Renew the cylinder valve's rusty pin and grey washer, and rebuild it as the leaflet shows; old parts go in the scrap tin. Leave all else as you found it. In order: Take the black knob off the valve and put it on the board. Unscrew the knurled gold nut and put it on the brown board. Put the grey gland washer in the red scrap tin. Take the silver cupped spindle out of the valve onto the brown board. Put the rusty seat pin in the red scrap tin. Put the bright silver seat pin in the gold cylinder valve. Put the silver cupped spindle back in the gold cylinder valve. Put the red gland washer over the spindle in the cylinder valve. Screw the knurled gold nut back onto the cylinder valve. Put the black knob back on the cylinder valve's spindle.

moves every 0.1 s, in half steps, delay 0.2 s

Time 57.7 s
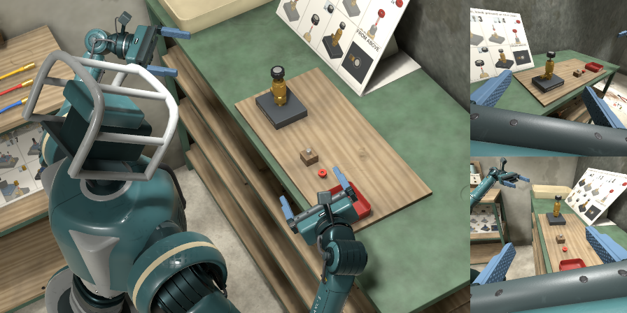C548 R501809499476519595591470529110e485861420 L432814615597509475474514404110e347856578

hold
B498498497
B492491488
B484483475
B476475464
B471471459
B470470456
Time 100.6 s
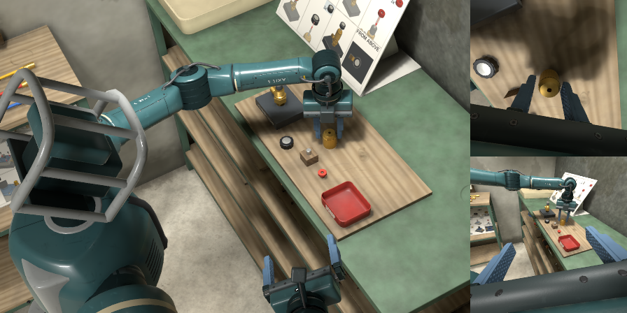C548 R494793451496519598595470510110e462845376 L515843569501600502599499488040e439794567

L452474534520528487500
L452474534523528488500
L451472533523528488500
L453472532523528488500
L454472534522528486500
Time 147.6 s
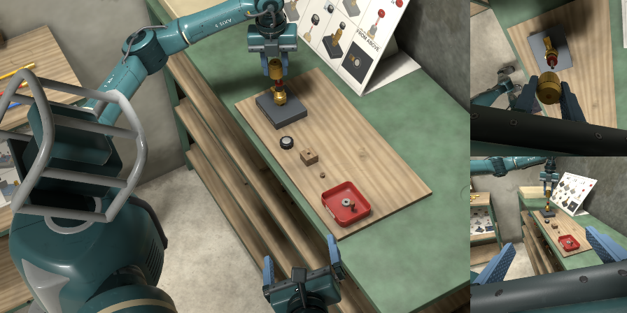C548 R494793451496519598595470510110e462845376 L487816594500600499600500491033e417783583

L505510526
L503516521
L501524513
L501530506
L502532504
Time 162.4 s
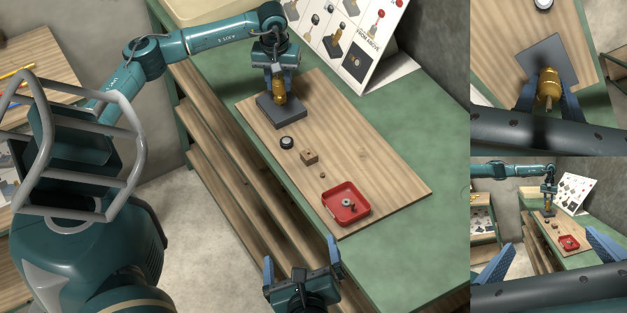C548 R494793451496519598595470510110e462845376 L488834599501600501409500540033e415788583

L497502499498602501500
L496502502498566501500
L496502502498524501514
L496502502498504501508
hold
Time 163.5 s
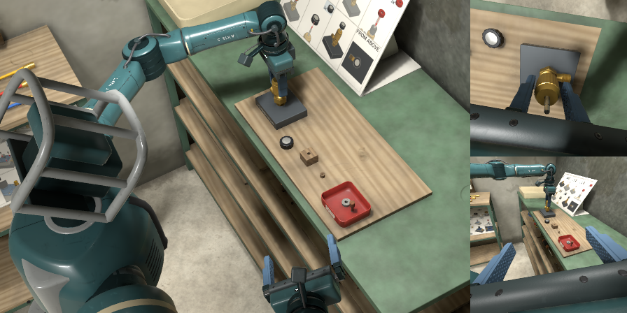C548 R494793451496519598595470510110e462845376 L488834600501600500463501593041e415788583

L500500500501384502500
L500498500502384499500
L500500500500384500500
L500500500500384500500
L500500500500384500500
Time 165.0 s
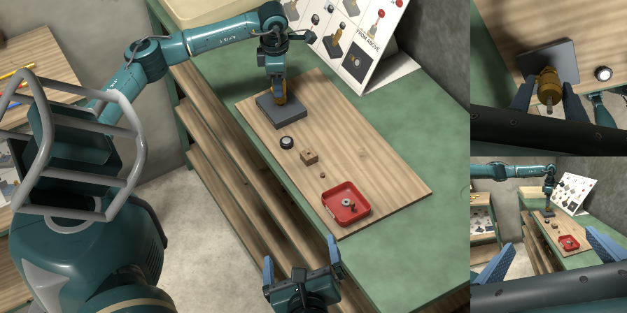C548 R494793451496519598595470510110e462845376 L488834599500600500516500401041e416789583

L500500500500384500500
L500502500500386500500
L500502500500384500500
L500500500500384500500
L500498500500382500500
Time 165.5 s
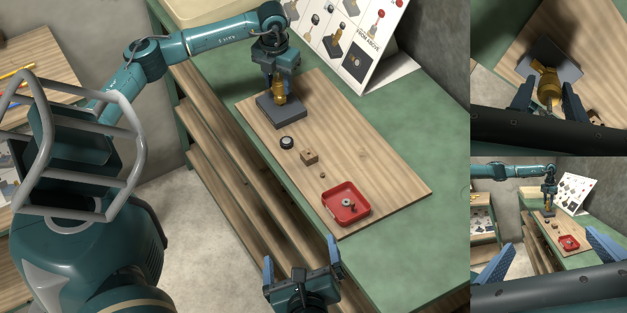C548 R494793451496519598595470510110e462845376 L488834599500600500593500463041e416790583

L500500500500382500500
L500500500500384500500
L500500500500384500500
L500500500498384501500
L500502500498382501500
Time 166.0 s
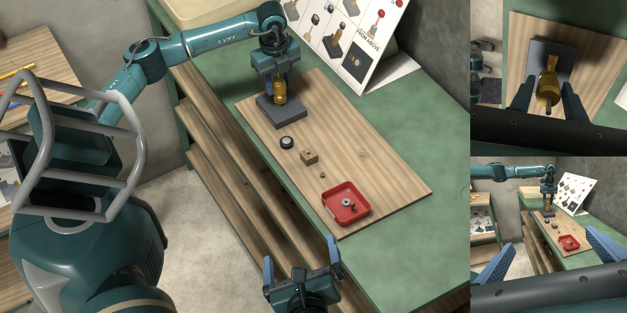C548 R494793451496519598595470510110e462845376 L488834600501600500578500562041e416791583

L500500500501392502500
L500500500501432502500
L500500500500472500500
L500500500
L500500500500500500460
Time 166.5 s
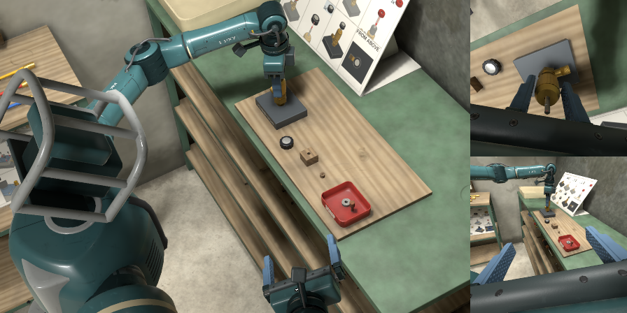C548 R494793451496519598595470510110e462845376 L488834600500600500507500600041e416792583

hold
hold
hold
hold
hold
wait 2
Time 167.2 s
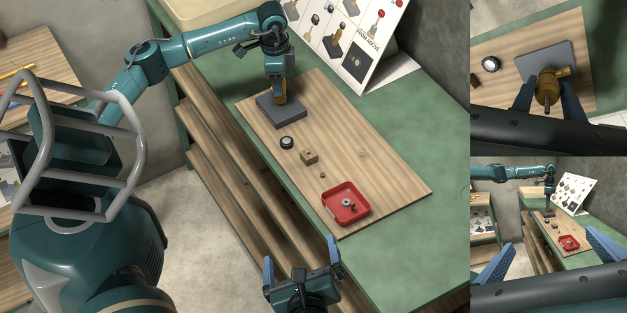C548 R494793451496519598595470510110e462845376 L488834599500600500507500600034e416792583

L501500502500508500500
L501500502500546500500
L501500502500588500500
L499500503499610498500
L499500503499618498500
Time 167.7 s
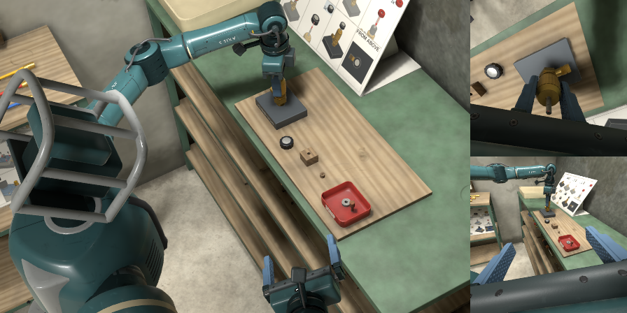C548 R494793451496519598595470510110e462845376 L488834599500600500537500593033e416791583

L499500503500616500500
L500500500500614500500
L500500500500614500500
L498500501500616500500
L498500501500616500500
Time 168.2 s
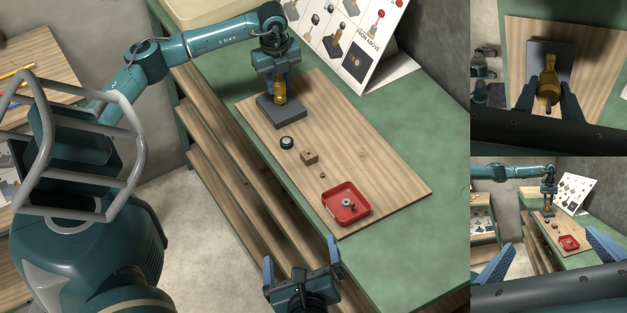C548 R494793451496519598595470510110e462845376 L488834599500600500599500515033e416791583

L498500501500618500500
L498500501498616501500
L498500501498618501500
L496500502500616500500
L496500502500614500500
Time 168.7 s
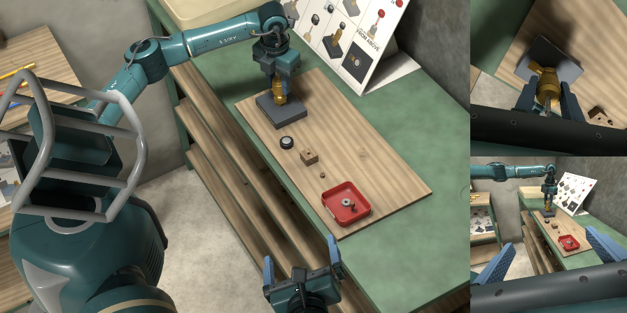C548 R494793451496519598595470510110e462845376 L488834599500600500562500422033e416790583

L496500502500618500500
L496500502500618500500
L496500502500616500500e497488503
L497500503498614501500
L497500503498616501500
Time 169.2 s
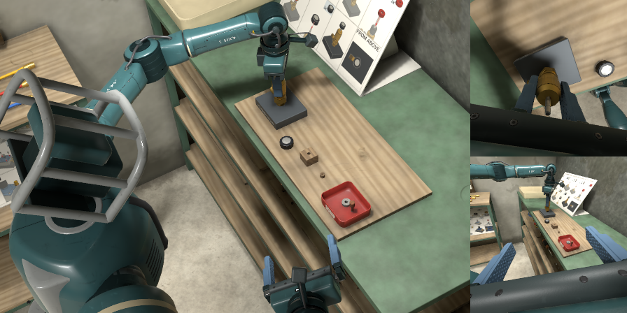C548 R494793451496519598595470510110e462845376 L488834599500600501465501406033e416789583

L497500503500616500500
L497500503500616500500
L497500503500616500500
L497500503500614500500
L497500503500618500500
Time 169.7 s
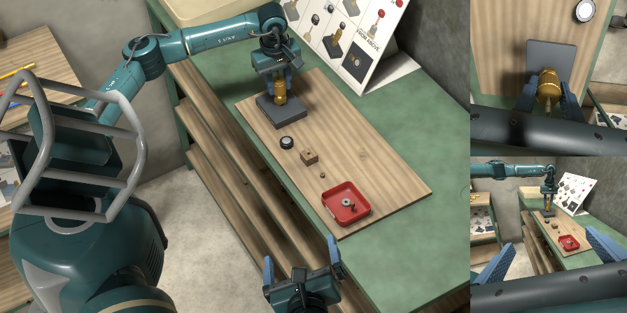C548 R494793451496519598595470510110e462845376 L488835599500600501401501483033e415788583

L498500505500616500500
L500500504500616500500
L500500504500616500500
L500500504500610500500
L499500503500570500500
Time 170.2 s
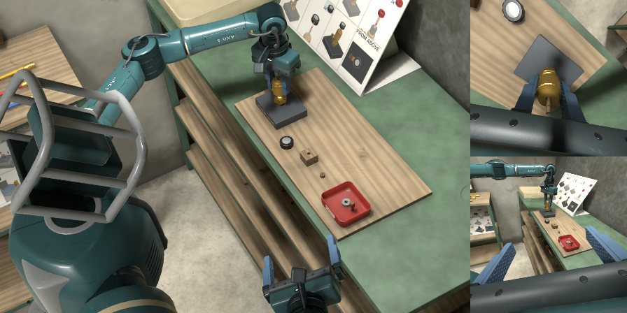C548 R494793451496519598595470510110e462845376 L488835599501600500436500577033e415788583

L499500503500528500514
L499500503500504500508
hold
hold
hold
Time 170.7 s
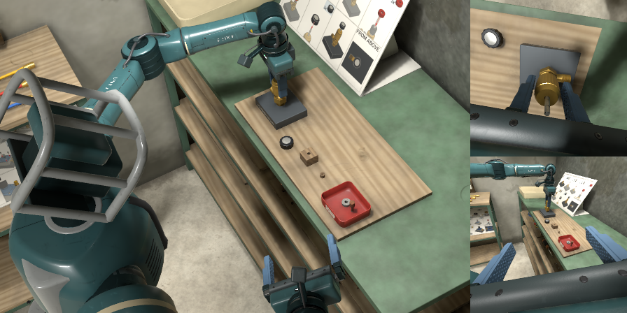C548 R494793451496519598595470510110e462845376 L488835599501600500463500593041e415788583

hold
L500500500500454500500
L500500500500408500500
L500500500500388500500
L500500500500386500500
L500500500500384500500
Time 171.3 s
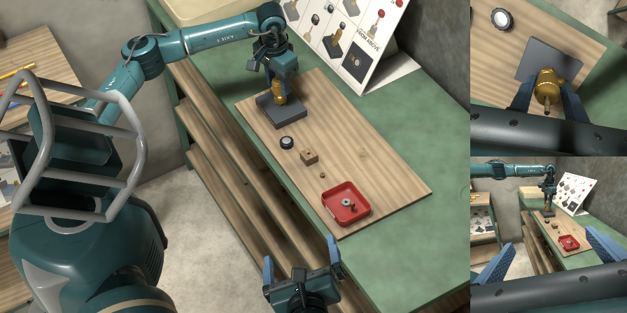C548 R494793451496519598595470510110e462845376 L488835599501600500422500562041e415788583

L500500500500384500500
L500500500500384500500
L500500500500384500500
L500500500500384500500
L500500500500384500500
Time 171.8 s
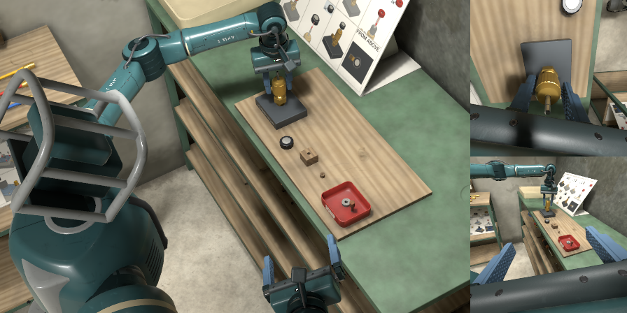C548 R494793451496519598595470510110e462845376 L488835599500600501407500463041e415789583

L500500500500384500500e500496500
L500500500500384500500
L500500500500384500500
L500500500500384500500
L500500500500386500500
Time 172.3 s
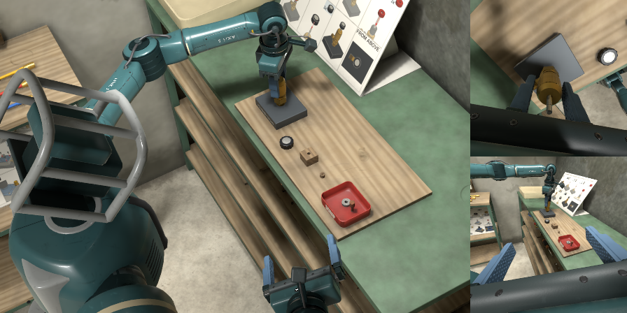C548 R494793451496519598595470510110e462845376 L488835599500600500485500401041e416789583

L500500500500384500500
L500500500500384500500
L500500500501384502500
L500500500501382502500
L502500499500382500500
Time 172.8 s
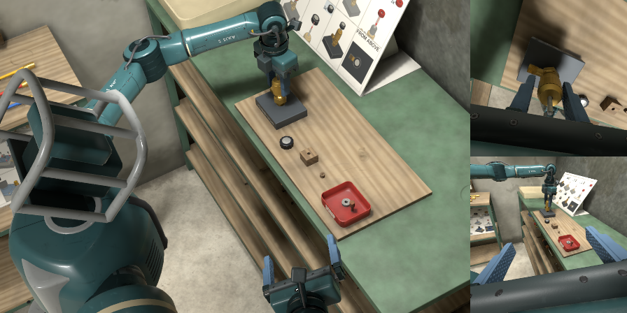C548 R494793451496519598595470510110e462845376 L488835600500600500577500436041e416790583

L500500500500386500500
L500500500500384500500
L500500500501382502500
L500500500501384502500
L500500500500384500500
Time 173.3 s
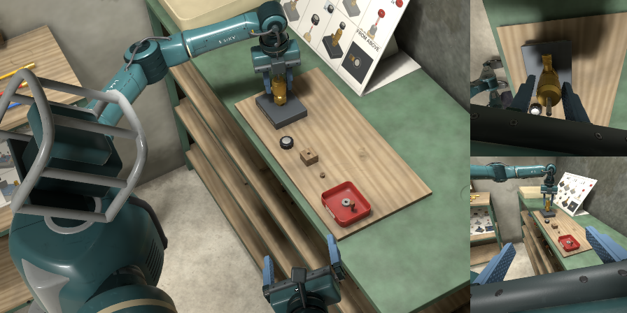C548 R494793451496519598595470510110e462845376 L488834600500600499594500534041e416791583

L500500500500386500500
L500500500500382500500
L500500500500390500500e496496502
L500500500500430500500
hold
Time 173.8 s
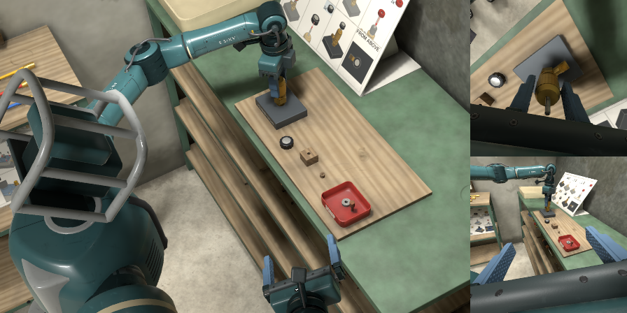C548 R494793451496519598595470510110e462845376 L488835599501600499519500598041e416791583

L500500500500496500500
L500500500500500500460
hold
hold
hold
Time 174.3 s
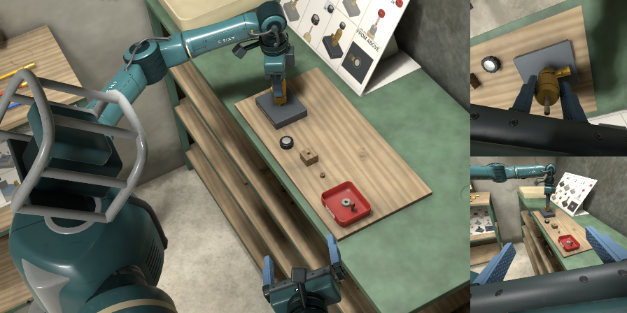C548 R494793450496519598595470510110e462845376 L488834599501600500507500600033e416791583

L501500502500508500500
L501500502500546500500
L501500502500588500500
L501500502500612500500
L501500502500618500500
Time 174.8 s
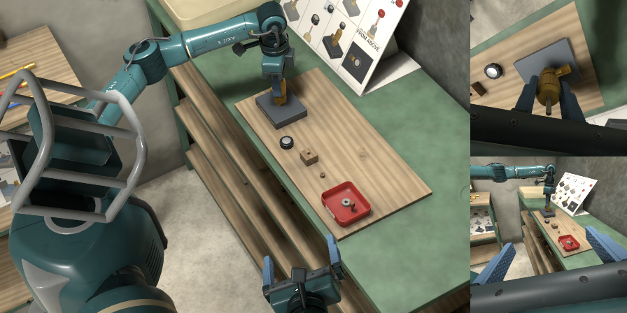C548 R494793451496519598595470510110e462845376 L488834599500600500537500593033e416791583

L501500502500616500500
L500500500500616500500
L498500501500618500500
L498500501500616500500
L498500501500616500500
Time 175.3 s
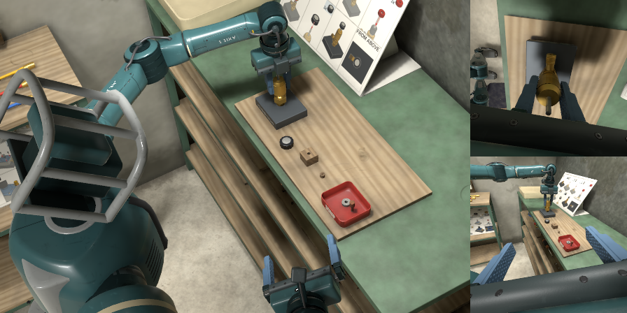C548 R494793451496519598595470510110e462845376 L488835599500600500599500514033e416790583

L498500501500616500500
L498500501500616500500
L498500501500616500500
L498500501498618501500
L496500502498618501500
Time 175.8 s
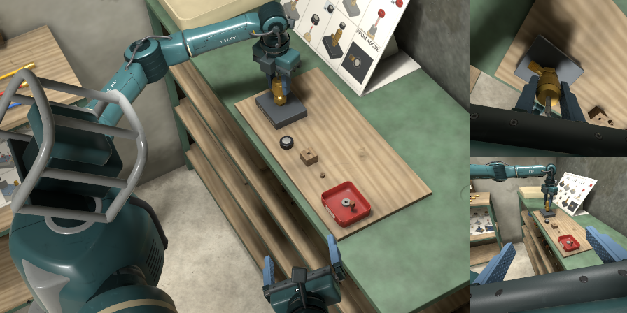C548 R494793451496519598595470510110e462845376 L488835599500600500563500422033e416789583

L496500502500616500500
L496500502500616500500
L496500502500616500500
L497500503500616500500
L497500503498616501500
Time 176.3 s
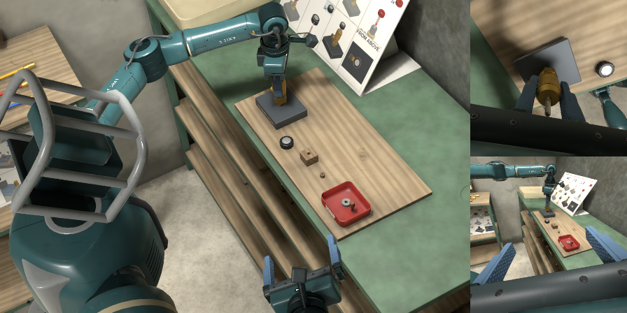C548 R494793451496519598595470510110e462845376 L489835599500600501464501407033e416789583

L497500503498614501500
L497500503500616500500
L497500503500618500500
L497500503500616500500
L498500505500616500500
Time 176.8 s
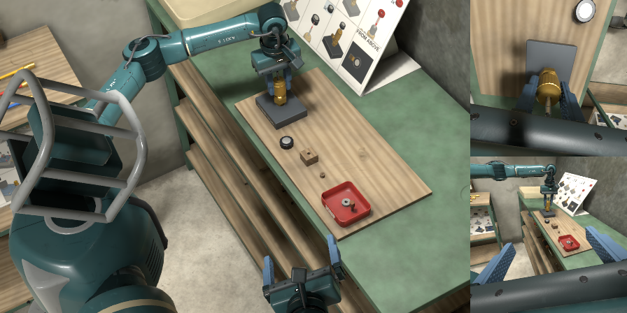C548 R494793451496519598595470510110e462845376 L488835599500600500401500484033e415789583

L498500505500616500500
L500500504500616500500
L500500504500616500500
L500500504500610500500
L500500504500570500500
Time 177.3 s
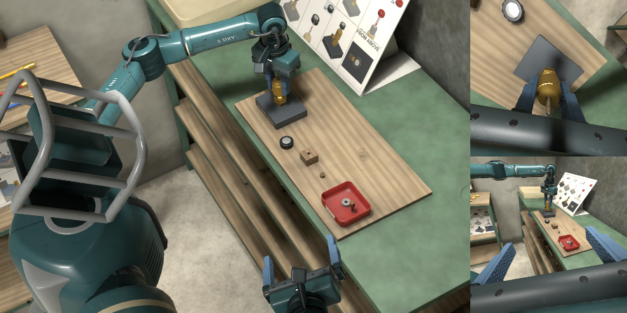C548 R494793451496519598595470510110e462845376 L488835599500600500436500577033e415788583

L499500503500528500514
L499500503500504500508
hold
L500500500
hold
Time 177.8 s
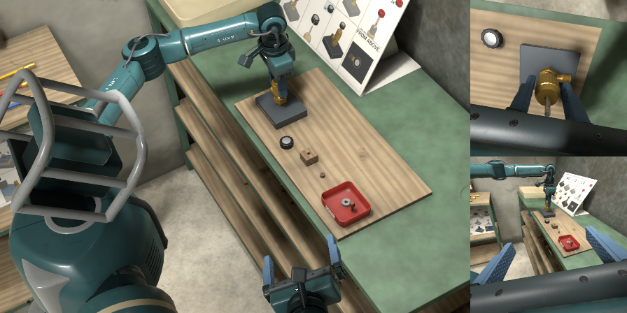C548 R494793451496519598595470510110e462845376 L488835599501600500463500593041e415788583

hold
L500500500500454500500
L500500500500408500500
L500500500500386500500e500498500
L500500500500384500500
L500500500500384500500
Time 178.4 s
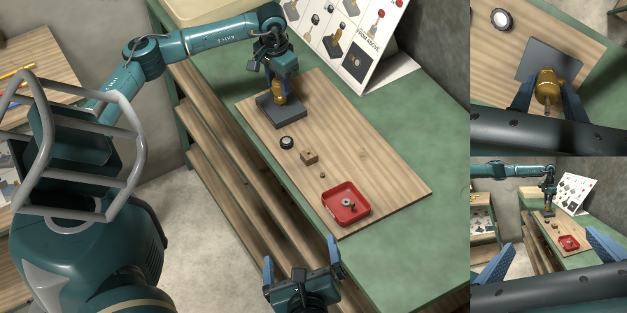C548 R494793451496519598595470510110e462845376 L488835599500600500422500562041e415788583

L500502500500384500500
L500500500500384500500
L500500500500384500500
L500500500500382500500
L500500500500384500500
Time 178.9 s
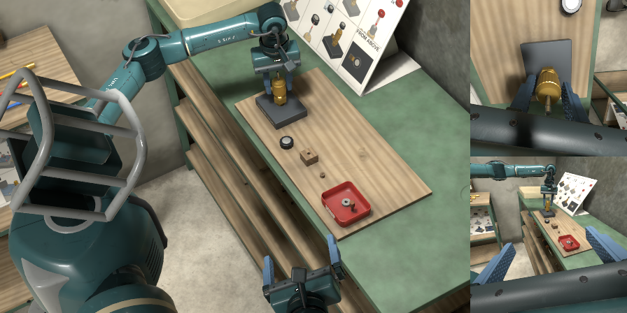C548 R494793451496519598595470510110e462845376 L488835599500600500407500463041e415789583

L500500500500384500500
L500500500500382500500
L500500500500384500500e498496501
L500500500501384502500
L500500500501386502500
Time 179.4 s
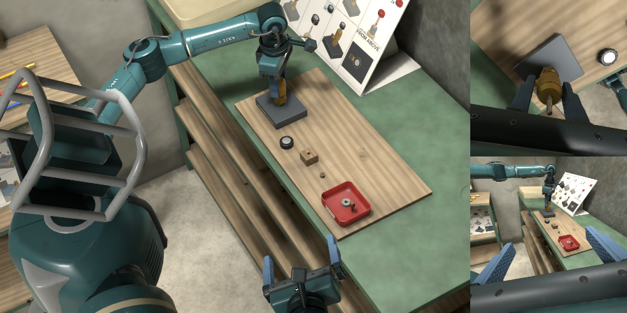C548 R494793451496519598595470510110e462845376 L488835599500600500485500401041e416789583

L500500500500384500500
L500500500500382500500
L500500500500384500500
L500500500501386502500
L500500500501384502500
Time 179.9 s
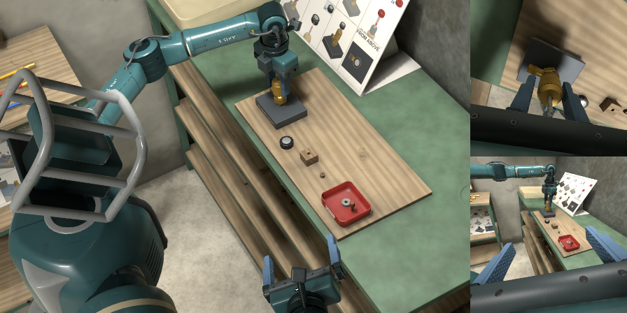C548 R494793451496519598595470510110e462845376 L488835600500600499578500437041e416790583

L500500500502384499500
L500500500502384499500
L500500500500384500500
L502500499500384500500
L500500500500382500500
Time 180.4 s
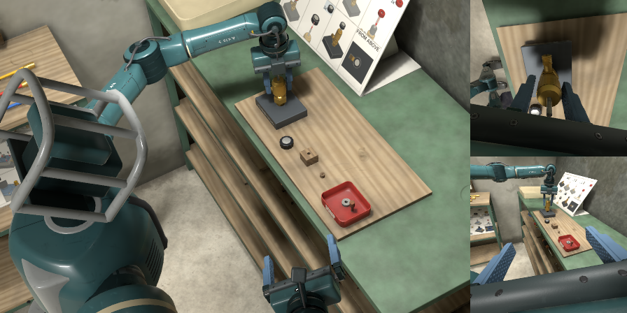C548 R494793451496519598595470510110e462845376 L488835600500600500594500534041e416791583

L500500500500384500500
L500500500500384500500
L500500500500390500500
L500500500500430500500
L500500500498474501500
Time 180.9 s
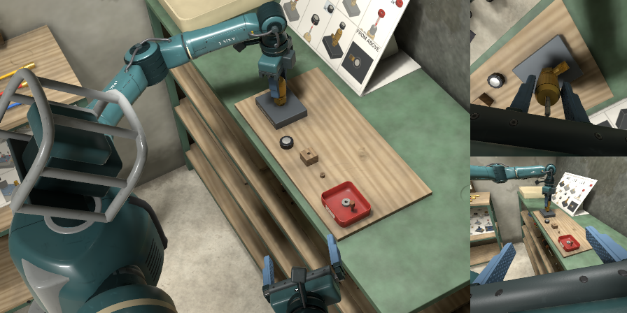C548 R494793451496519598595470510110e462845376 L488835600501600500518500598041e416792583

hold
L500500500500500500460
hold
hold
hold
